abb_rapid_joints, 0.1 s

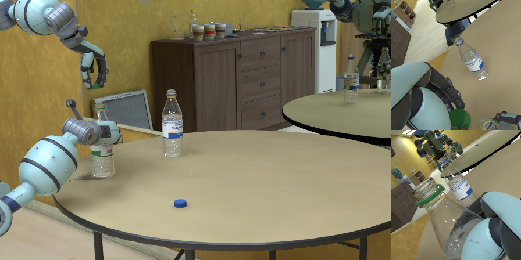R joints -11 16 12 135 50 -57 52, 459 -192 866, 35 85 -39, 93 -38 0, 34, tips 14 20 123, 20 69 124, 4 70 125, -13 79 121. L joints 111 -14 -90 84 75 -99 105, 452 -195 1016, 0 1 -100, -99 -17 0, 25, tips 16 -26 124, 24 -65 125, 6 -66 125, -11 -43 56. Torso joints 312. Camera -678 -1660 1294, 71 67 -22, 68 -73 -3
T_ROB_R: MoveAbsJ [-11.4,16.3,12.1,135.3,50.2,-57.0,51.6], vmax, fine, tool0;
T_ROB_R: g_MoveTo 34.4;
T_ROB_R: Set_thumb [14.5,20.4,123.0];
T_ROB_R: Set_index [20.3,69.2,124.2];
T_ROB_R: Set_middle [4.2,70.2,124.9];
T_ROB_R: Set_ring [-12.7,78.7,121.5];
T_ROB_L: MoveAbsJ [111.2,-13.9,-89.7,84.3,74.8,-98.9,105.5], vmax, fine, tool0;
T_ROB_L: g_MoveTo 24.5;
T_ROB_L: Set_thumb [15.6,-26.2,124.0];
T_ROB_L: Set_index [24.1,-65.2,125.4];
T_ROB_L: Set_middle [5.6,-66.2,125.5];
T_ROB_L: Set_ring [-10.7,-43.3,55.7];
Set_torso [312.0];

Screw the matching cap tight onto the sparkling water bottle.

T_ROB_R: MoveAbsJ [-11.3,16.4,12.2,135.5,50.0,-57.3,51.8], vmax, fine, tool0;
T_ROB_R: g_MoveTo 19.5;
T_ROB_R: Set_thumb [16.5,42.8,118.7];
T_ROB_R: Set_index [20.8,55.1,121.0];
T_ROB_R: Set_middle [4.5,61.1,121.5];
T_ROB_R: Set_ring [-12.3,72.6,120.5];
T_ROB_L: MoveAbsJ [111.2,-13.9,-89.7,84.4,74.8,-98.9,105.5], vmax, fine, tool0;
T_ROB_L: g_MoveTo 9.7;
T_ROB_L: Set_thumb [16.4,-37.5,121.1];
T_ROB_L: Set_index [23.2,-60.0,124.2];
T_ROB_L: Set_middle [5.5,-59.4,123.3];
T_ROB_L: Set_ring [-10.8,-43.4,55.8];
